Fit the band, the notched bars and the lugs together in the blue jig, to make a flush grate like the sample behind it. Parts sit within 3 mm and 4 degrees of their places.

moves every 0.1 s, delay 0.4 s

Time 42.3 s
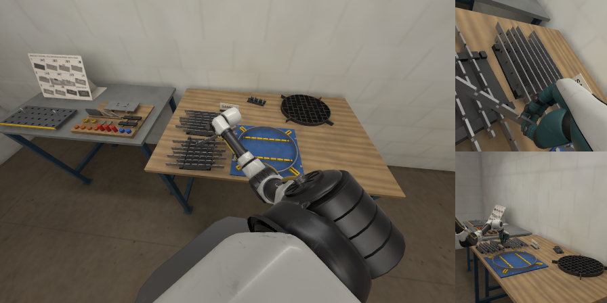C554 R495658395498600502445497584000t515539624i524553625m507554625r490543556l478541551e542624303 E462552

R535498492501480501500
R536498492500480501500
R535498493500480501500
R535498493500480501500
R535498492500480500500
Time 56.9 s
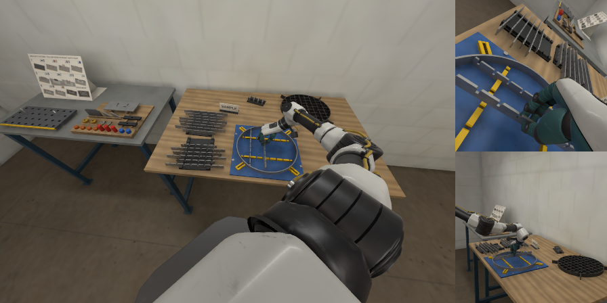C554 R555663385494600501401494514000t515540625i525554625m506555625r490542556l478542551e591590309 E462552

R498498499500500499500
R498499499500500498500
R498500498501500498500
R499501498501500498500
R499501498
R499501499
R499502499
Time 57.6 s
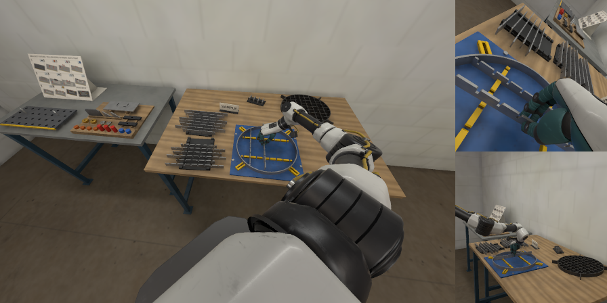C554 R554663385495600501401495514000t515540625i525554625m506555625r490542556l478542551e590590309 E462552

R499504499i497492497m500492496r500501500
R499505499
R499506499
R499506498
R499506498
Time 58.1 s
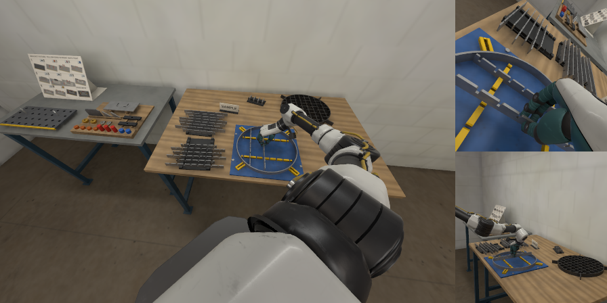C554 R554666385497600502401496514000t515541625i525554625m506555625r490542556l478542551e589592308 E462552

R499505498
R499504499
R499502499
R499500499
hold
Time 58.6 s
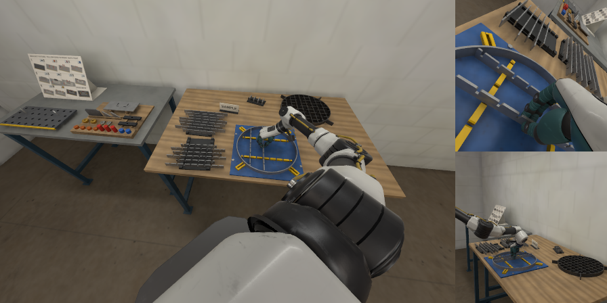C554 R554670385497600501401496514000t515540625i523554625m507555625r490543556l478542551e587596308 E462552

hold
R499499498t502512496i499494498m499494497
Rt501504499i500498499m500498499
Rt500499500i500501500m500501500
Rt500497500i500503500m500503500
Rt500495500i500505500m500505500
Rt500493499i500506500m500506500r500498503l501498502
Rt500496499i500503500m499503500r500497504l500499502
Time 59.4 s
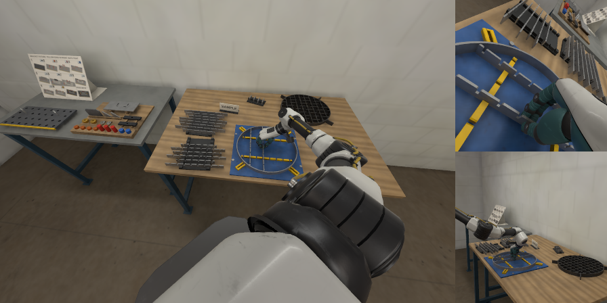C554 R554671385497600502401496514000t515539625i524555625m507555625r490543556l478542551e586597309 E462552

Rr500498506l500498505
Rl500500504
Rl500499502
Rr500500502l500500502
Rr500500502
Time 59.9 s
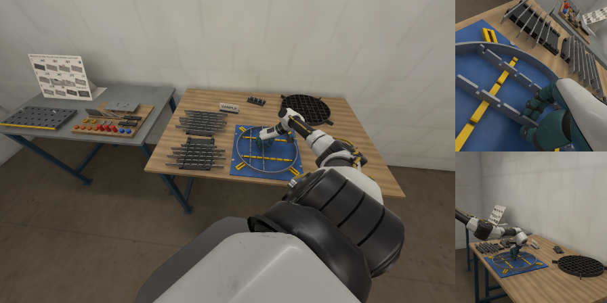C554 R554672385497600502401496514013t515533624i523561625m507561625r490541559l478541553e586597309 E462552

Rr500500502l501500502
Rr500500502
R499495499l501500501
R500490499r500500501l500500501
R499483499
R499477499501501500500
R494476499501503500500
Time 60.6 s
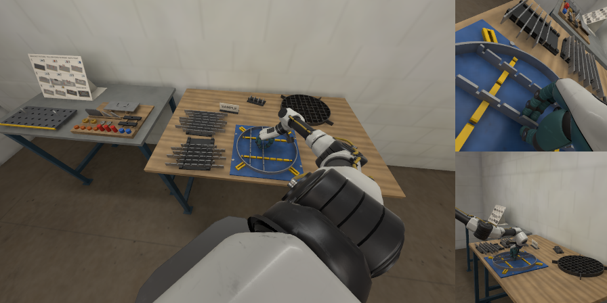C554 R554672385497600502401496514013t515533624i523560625m506561625r490540565l479540559e586597309 E462552

R487479499500506500500
R476486499499510500500
R467493500499515499500
R459497500499518500500
R456499500500520500500
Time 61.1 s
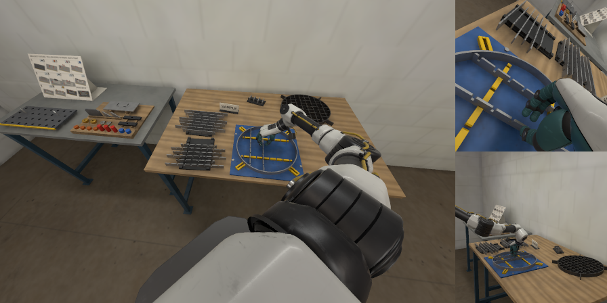C554 R553663385497600502401496516013t515533624i523560625m506561625r490540566l478539559e592589308 E462552

R455498501500521500500
R455498501500521500500
R454498501500520500500
R454498501500520500500
R455498501500521500500
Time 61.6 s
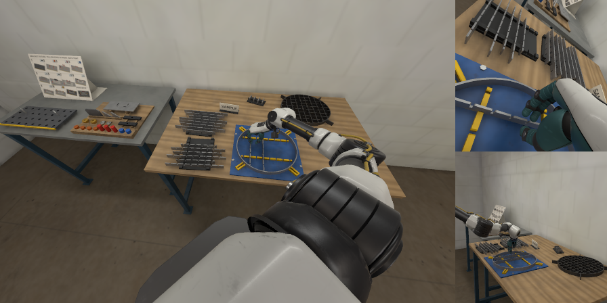C554 R536661385498600501410498543013t515533624i523560625m506561625r490540566l478539559e590597304 E462552

R455499501500521499500
R455499501500521499500
R455498501500520499500
R456498501500520499500
R456499501500520499500
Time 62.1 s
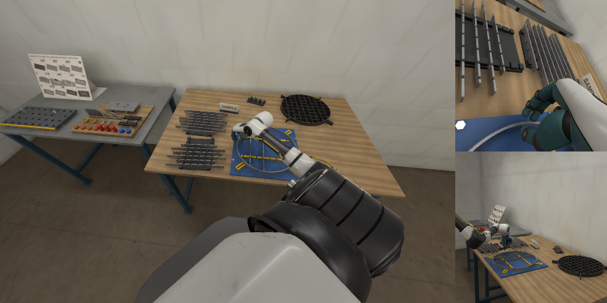C554 R512661386498600501433498574013t515533624i523560625m506561625r490540566l478539559e569619299 E462552

R456499500500521499500
R456499500500520499500
R456499500500520499500
R456499500500520499500
R458499500500519499500
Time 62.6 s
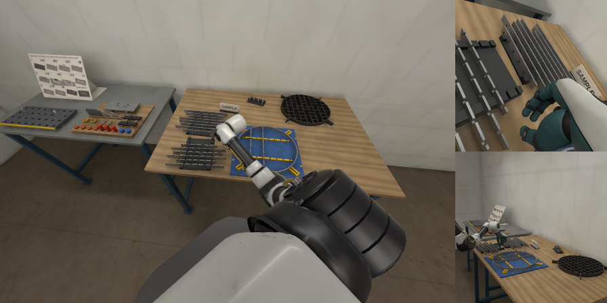C554 R492661387499600501459499591013t515533624i523560625m506561625r490540566l478539559e535629295 E462552

R461500500500518500500
R469502500500515500500
R478505500500510500500
R488505499501505500500
R495503499501502500500
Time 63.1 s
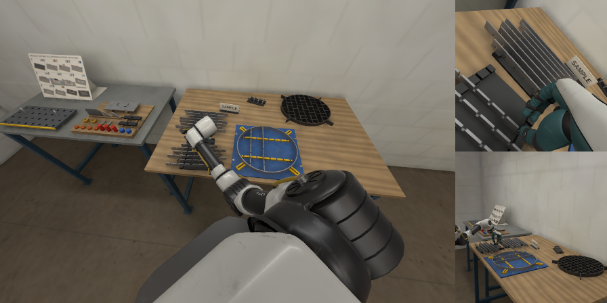C554 R471661388500600500493500600013t515533624i523560625m506561625r490540566l478539559e509625293 E462552

hold
hold
R500498498500500500500
R500499498
R500502498
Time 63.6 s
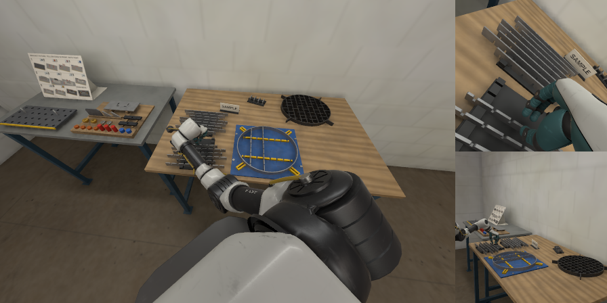C554 R463664388500600500506500600013t515533624i523560625m506561625r490540566l478539559e502622294 E462552

R500506499
R500511499
R500515499
R500514498
R500510498
